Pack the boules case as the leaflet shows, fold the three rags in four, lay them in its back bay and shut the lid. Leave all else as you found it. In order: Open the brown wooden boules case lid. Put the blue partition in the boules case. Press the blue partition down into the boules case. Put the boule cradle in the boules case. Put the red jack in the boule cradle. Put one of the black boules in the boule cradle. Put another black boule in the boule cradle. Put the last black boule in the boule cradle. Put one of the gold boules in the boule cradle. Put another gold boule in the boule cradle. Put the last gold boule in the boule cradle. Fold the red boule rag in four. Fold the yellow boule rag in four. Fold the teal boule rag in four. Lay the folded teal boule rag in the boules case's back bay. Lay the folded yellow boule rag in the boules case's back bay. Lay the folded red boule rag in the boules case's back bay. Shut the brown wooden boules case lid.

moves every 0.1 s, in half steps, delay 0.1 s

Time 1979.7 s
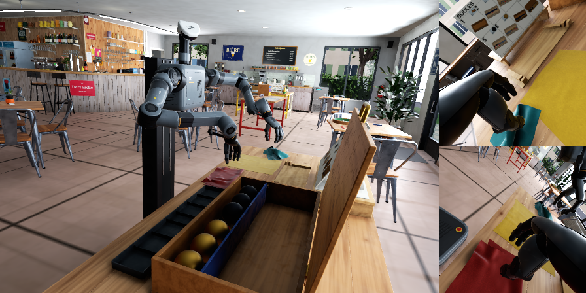C516 R521615595502600501540499591054t517512624i527582625m506582624r484582621e430555545 L585599655501600500428501569044t517484623i526423625m506423625r485423621e538518752

R496534501t500503500i500497500m500497500r500497500
R498532501t500507500m500498500
R498528501t500503500m500498500
R498518501t500505500i500497500m500498500r500498500
R497512499t501512498i499492499m500495499
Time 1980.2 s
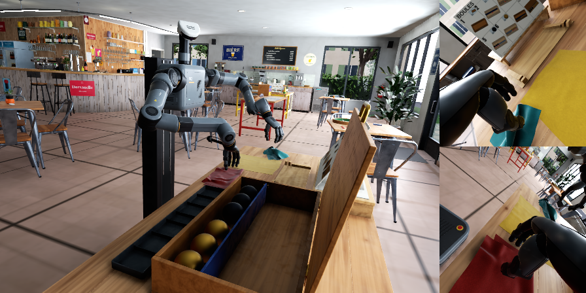C516 R521623595502600501540498592046t517516624i526579625m506579625r485579621e430558547 L585599655501600500428501569044t517484623i526423625m506423625r485423621e538518752

Rt500499500i500499500m500499500
hold
hold
hold
hold
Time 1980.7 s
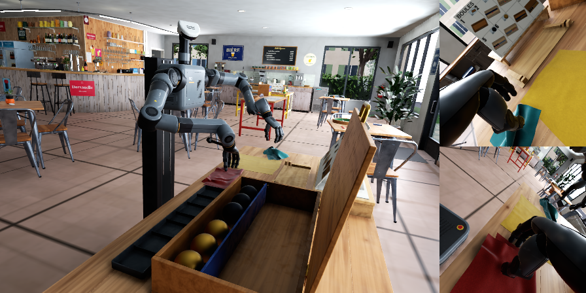C516 R520624595502600501540499592045t517516624i526577625m506578624r485578621e430558547 L585599655501600500428501569044t517484623i526423625m506423625r485423621e538518752

R500506500
R501510502
R501510502
R501508502t500502500i500498500m500498500r500498500
Rt500508499i500495499r501493500
R497508499t501518497i499490498m500496499
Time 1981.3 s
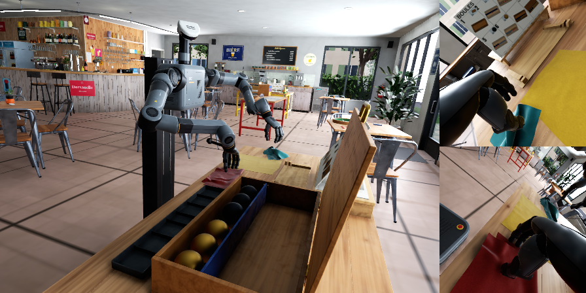C516 R520625596502600500540499592045t517515624i526576625m506577624r485577621e430559547 L585599655501600500428501569044t517484623i526423625m506423625r485423621e538518752

R497508497t502530493i499484497m500492498
R496508495t504534489i499482495m500489497r500497499
Ri499485496m500490498r500495500
R498502494t501508498i499493499m500493500r501493500
R497502492t500501501i500495500r501493500
